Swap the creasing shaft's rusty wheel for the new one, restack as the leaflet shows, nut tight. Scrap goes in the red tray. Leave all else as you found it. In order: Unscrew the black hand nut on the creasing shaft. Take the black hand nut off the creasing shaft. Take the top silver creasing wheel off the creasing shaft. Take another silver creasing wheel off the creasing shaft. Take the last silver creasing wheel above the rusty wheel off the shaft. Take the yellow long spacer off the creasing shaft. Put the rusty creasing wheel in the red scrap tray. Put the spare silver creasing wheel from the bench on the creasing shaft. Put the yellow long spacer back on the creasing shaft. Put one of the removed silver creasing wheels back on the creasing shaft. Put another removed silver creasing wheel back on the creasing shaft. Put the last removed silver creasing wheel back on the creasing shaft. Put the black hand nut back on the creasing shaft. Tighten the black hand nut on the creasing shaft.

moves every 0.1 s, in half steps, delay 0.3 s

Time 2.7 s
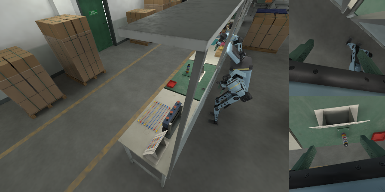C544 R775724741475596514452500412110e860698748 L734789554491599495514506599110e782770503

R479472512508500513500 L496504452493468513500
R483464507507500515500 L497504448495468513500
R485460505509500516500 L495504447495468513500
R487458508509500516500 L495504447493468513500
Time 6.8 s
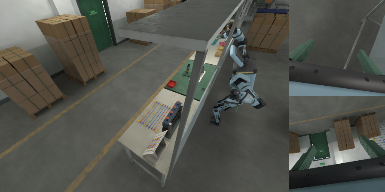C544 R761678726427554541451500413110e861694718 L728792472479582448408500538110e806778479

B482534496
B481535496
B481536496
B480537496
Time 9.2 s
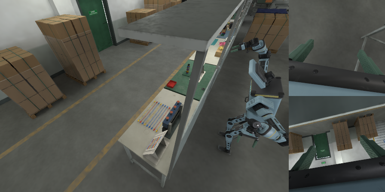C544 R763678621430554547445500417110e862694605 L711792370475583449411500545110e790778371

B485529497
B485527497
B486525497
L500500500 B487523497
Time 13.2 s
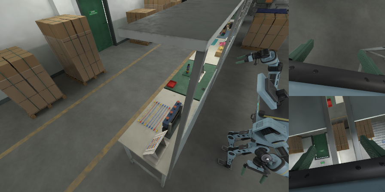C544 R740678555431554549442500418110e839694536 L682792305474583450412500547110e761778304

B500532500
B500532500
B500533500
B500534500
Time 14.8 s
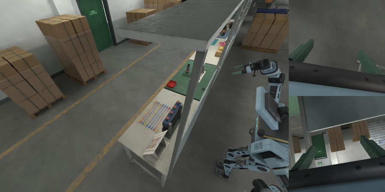C544 R706678506431554549442500418110e804694487 L647792256473582450412500547110e726778255

B500541500
B500541500
B500541500
B500542500
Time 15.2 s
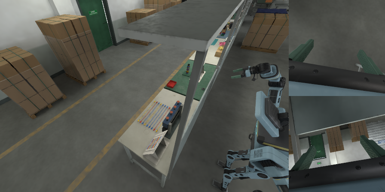C544 R695678491431554549442500418110e794694473 L637792242473582450412500547110e716778241

B500542499
B500542499
B500542500
B500542500
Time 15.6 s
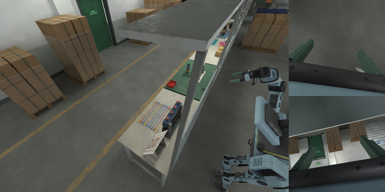C544 R685678477431554549442500418110e784694458 L626792227473583450412500547110e706778226

B500542500
B500542500
B500542500
B500542500
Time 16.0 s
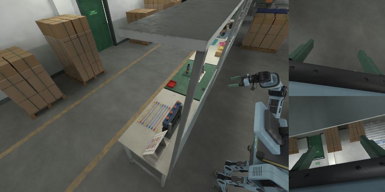C544 R675678462431554549442500418110e774694443 L616792212473583450412500547110e695778212

B500541500
B500541500
B500541499
B500541499
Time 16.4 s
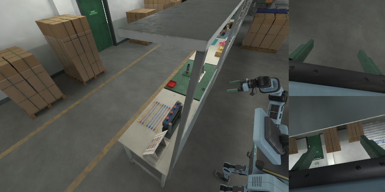C544 R664678447431554549442500418110e763694429 L605792198473583450412500547110e685778197

B500540500
B500540500
B500539500
B500539500
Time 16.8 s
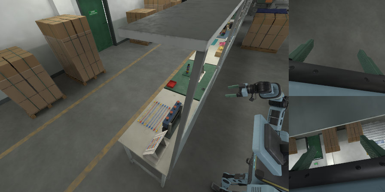C544 R654678433432554549442500419110e753694414 L595792184473583450412500547110e674778183

B500538500
B500538500
B500537500
B500537500
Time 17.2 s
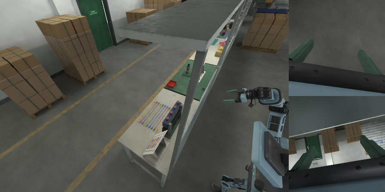C544 R644678419432554549442500419110e743694400 L585792170473583450412500547110e664778169

B500536500
B500535500
B500535499
B500534499
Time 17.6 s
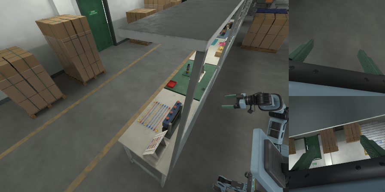C544 R635678406432554549442500419110e734694388 L576792157473583450412500547110e655778156

B500533500
B500532500
B500531500
B500530500
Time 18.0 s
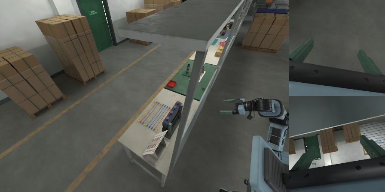C544 R627678394432554549442500419110e726694376 L567792145473583450412500548110e647778144

B500529500
B500528500
B500528500
B500527500
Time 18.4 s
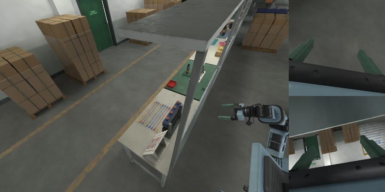C544 R619678384432554549442500419110e718694365 L560792135473583450412500548110e639778134

B500525500
B500524500
B500523500
B500522500
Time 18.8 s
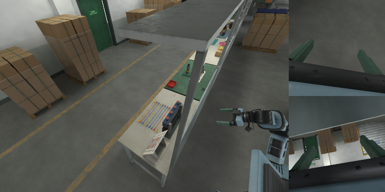C544 R612678374432554549442500419110e711694356 L553793125473583450412500548110e632778124

B500521500
B500520500
B500518500
B500517500
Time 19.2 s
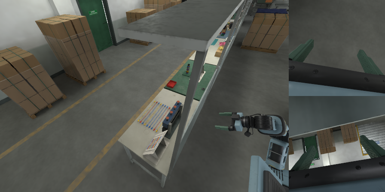C544 R607678367432554549442500419110e706694348 L547792117473583450412500548110e627778116

B500516499
B500515499
B500514500
B500512501
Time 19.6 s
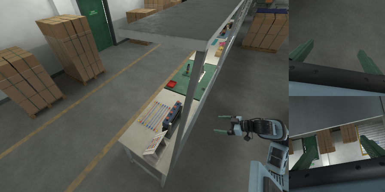C544 R603678361432554549442500419110e701694342 L543792111473583450412500548110e622778110

B500511500
B500509500
B500508500
B500507500
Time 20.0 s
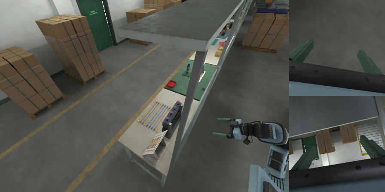C544 R599678356432554549442500419110e698694337 L540792107473583450412500548110e619778106

B500506500
B500505500
hold
B500502500
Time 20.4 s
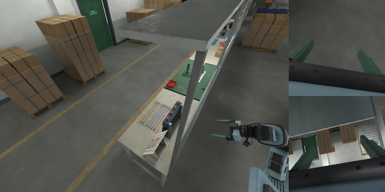C544 R598678354432554549442500419110e697694335 L538792104473583450412500548110e617778103

hold
B500502498
B500504497
B500506495
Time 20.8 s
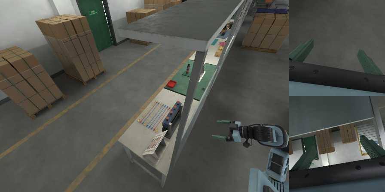C544 R597678353432554549442500419110e696694334 L537792104473582450412500548110e617778102

B500509493
B500512491
B500514490
B500516488
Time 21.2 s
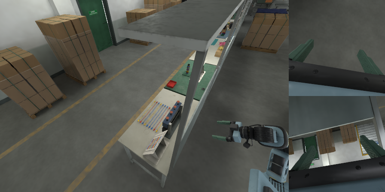C544 R598678352432554550441500420110e696694331 L534792104472582451413500549110e613778101

B500518486
B501520484
B501522483
B500524482
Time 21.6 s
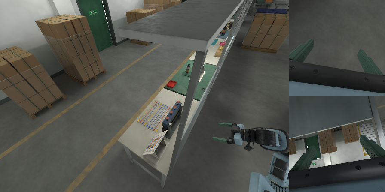C544 R598678349434554552438500422110e696694324 L526792103471582452415500552110e605778097

B500526480
B501528478
B501530477
B501531476
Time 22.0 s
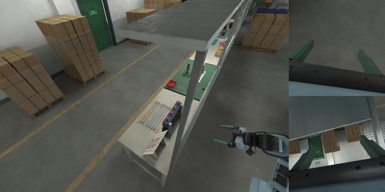C544 R598678344437554556434500425110e694695314 L513792102468582453418500557110e591778092

B500533475
B500534474
B501535473
B501537472
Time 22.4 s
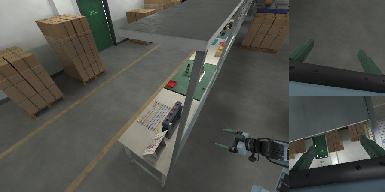C544 R598678337441554560428500430110e692694301 L496792102465582456422500562110e573778087

B501538471
B501538470
B501539470
B501540470
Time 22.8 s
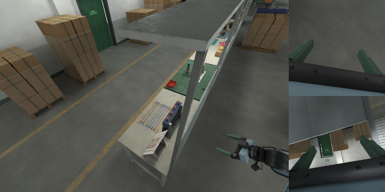C544 R598678330447554565423500436110e688695285 L476792104461582459427500569110e552778082

B501540469
B502541469
B502541469
B501541469
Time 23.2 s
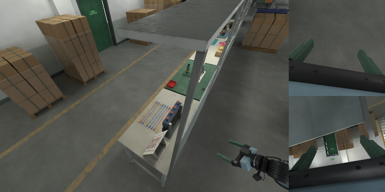C544 R597678322452554569418500443110e684695273 L457792107458582462433500574110e534778080

B501541468
B501540469
B501540469
B501539470
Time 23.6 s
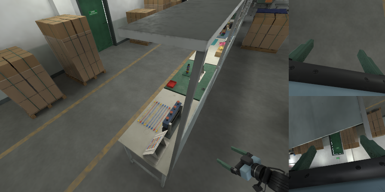C544 R594678313459554574412500452110e675695253 L433792114454582467441500581110e503778079

B501539470
B501538471
B501537471
B501536472
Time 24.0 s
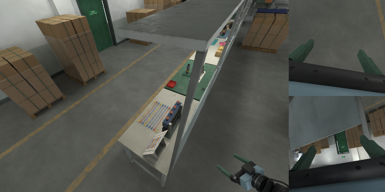C544 R591678305466554577408500460110e666694238 L412792121452583471449500586110e480778080

B501535473
B501534475
B501532476
B500530476
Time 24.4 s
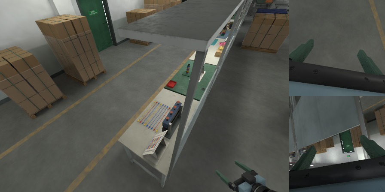C544 R588678298473554580405500468110e657695225 L394792130449583475456500590110e458778083

B500529477
B500527479
B501525481
B501523482
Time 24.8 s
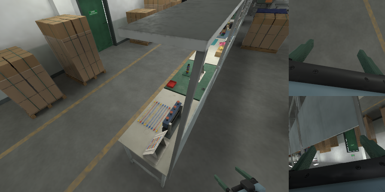C544 R585678292479554581403500475110e649694214 L380792139448583479463500593110e440778087

B500522484
B500520486
B500517487
B500514488
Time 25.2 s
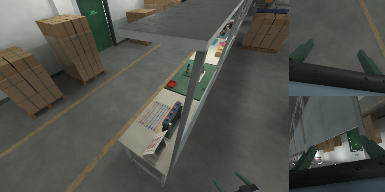C544 R582678288483554582402500480110e642694207 L369792146447583482468500595110e426778091

B500512490
B500510493
B500508494
B500506496
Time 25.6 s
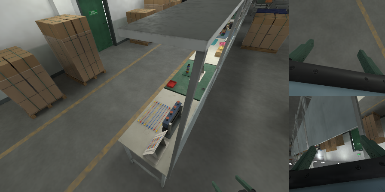C544 R580678285486554583401500483110e637694202 L362792151446583484471500596110e417778094

hold
hold
hold
hold
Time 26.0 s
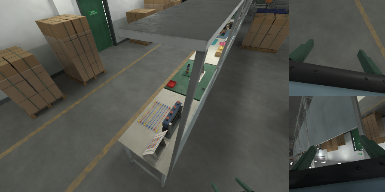C544 R579678284487554583401500485110e635694201 L359793153446583484472500596110e414778095

hold
hold
hold
B500502499
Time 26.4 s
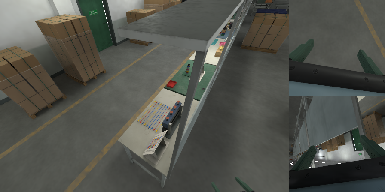C544 R580678285487554583401500485110e635694201 L360792153446582484472500596110e414778095

B499505499
B498507498
B498510497
B498513496
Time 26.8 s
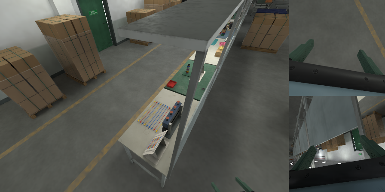C544 R580678284487554583401500485110e634694200 L359792153446582484473500596110e413778095

B497515496
B497517495
B496520494
B496522494
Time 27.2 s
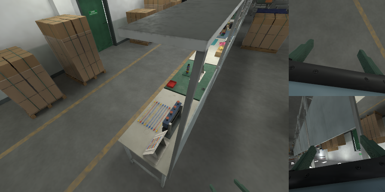C544 R575678282488554583401500486110e630694197 L354792153445582485474500596110e408778095

B495524493
B495526492
B495528492
B495530492
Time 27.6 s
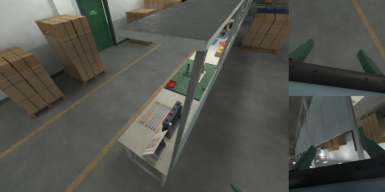C544 R569678278490554583401500488110e622694192 L345792153445582486475500597110e398778094

B494532491
B494533490
B493535490
B493536490
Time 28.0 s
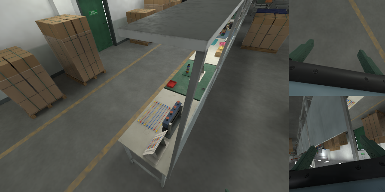C544 R560678273492554584400500490110e610694186 L333792154445582487478500598110e384778093

B493537489
B493538489
B493539488
B493540488
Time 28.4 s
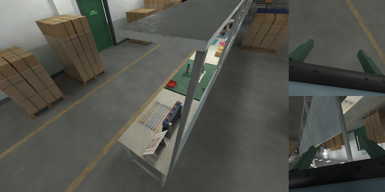C544 R549678267494554584400500493110e596694178 L318792155445582489481500598110e367778093

B493540488
B492541489
B492541489
B493541488
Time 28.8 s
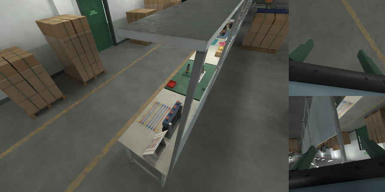C544 R536678261497554584400500497110e581694171 L302792157444583491484500599110e349778093

B493540488
B493540488
B492539489
B492539489
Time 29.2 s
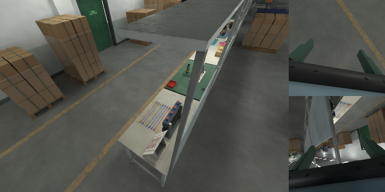C544 R523678255500554584400500500110e564694163 L285792159444583493488500599110e330778094

B493538489
B494537489
B494536490
B493535490
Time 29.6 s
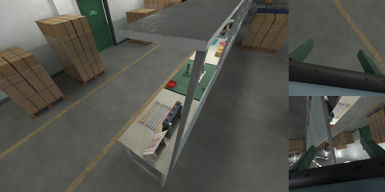C544 R510678249503554584400500504110e548694157 L269792162444583495491500600110e312778096

B493533490
B494531491
B495530492
B495528492
